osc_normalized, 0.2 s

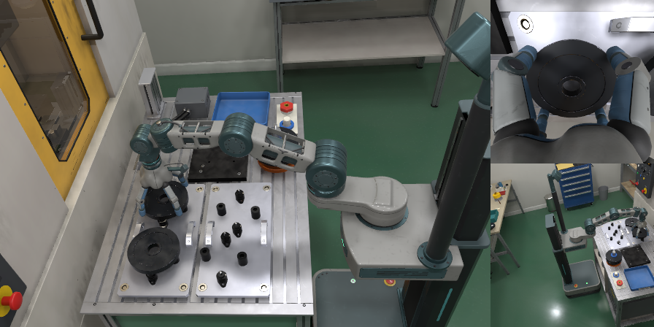R 753 -82 68, 0 0 -100, 69 72 0, 154, tips 0 -88 157, 87 0 158, 0 85 158, -86 0 158. Base. Camera 304 899 1203, 11 -70 -70, -99 -7 -9

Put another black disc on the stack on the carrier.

[-0.004, 0.004, 0.038, 0.000, 0.000, 0.000, -0.73, 0.000, 0.000, 0.000, -0.002, -0.006, 0.004, 0.000, 0.000, 0.000, -0.002, -0.006, 0.002, 0.000, 0.000, 0.000]
